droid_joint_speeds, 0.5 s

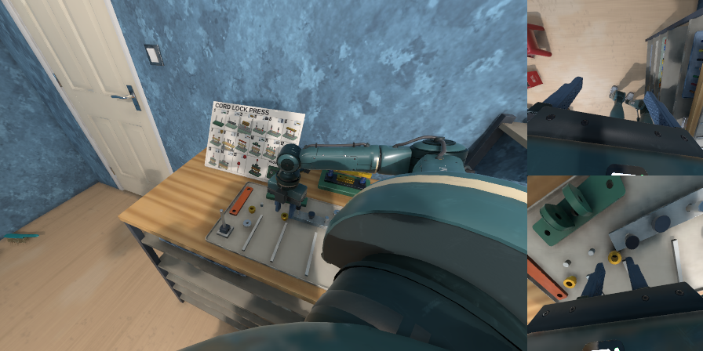R joints 33 79 -49 112 75 -80 107, 366 -398 871, 0 0 -100, -97 -23 0, 38. L joints 97 75 -79 129 94 -99 63, 365 301 1076, 17 3 -98, 17 -99 0, 110. Torso joints 418. Base. Head -42 38. Camera 93 -58 1358, 58 -53 -62, -67 -74 0

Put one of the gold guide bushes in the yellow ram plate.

[-0.05, -0.04, -0.02, -0.06, -0.05, 0.05, 0.21, 0.65, 0.00, 0.00, 0.00, 0.00, 0.00, 0.00, 0.00, 0.00, 0.000, 0.000, 0.000, 0.000, 0.00, 0.00]
